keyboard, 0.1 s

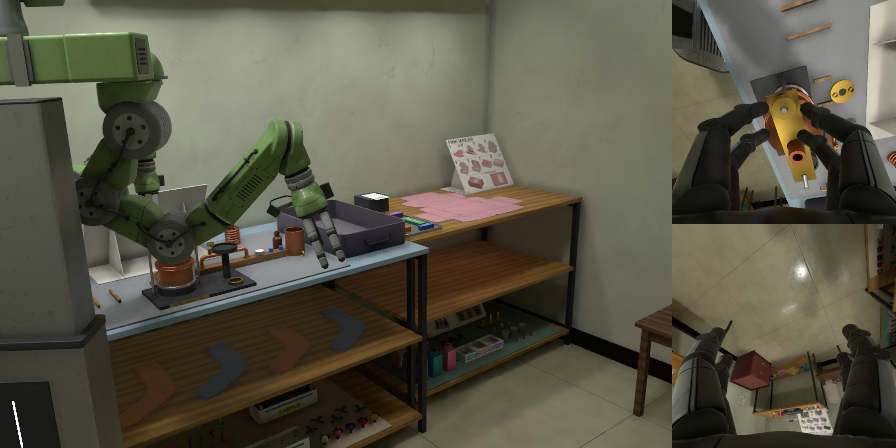R -29 387 1223, 34 94 3, -9 0 100, 126, tips 18 -74 147, 18 74 147, -18 74 147, -18 -74 147. L -554 429 1674, 0 100 0, -31 0 95, 34, tips 19 25 147, 18 -25 146, -18 -25 147, -18 25 147. Base. Camera 1454, -1 26 96, 100 4 0

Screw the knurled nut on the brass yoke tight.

L> a2 w3 q12
